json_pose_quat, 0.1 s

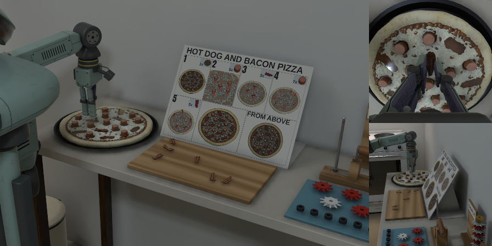R 759 163 60, 0 0 -100, 99 13 0, 14. Camera -501 -775 711, 82 39 -41, 44 -90 3
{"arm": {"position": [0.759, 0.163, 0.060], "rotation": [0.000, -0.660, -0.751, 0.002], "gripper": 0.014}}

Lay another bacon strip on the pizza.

{"arm": {"position": [0.760, 0.162, 0.060], "rotation": [0.001, -0.659, -0.753, 0.001], "gripper": 0.010}}
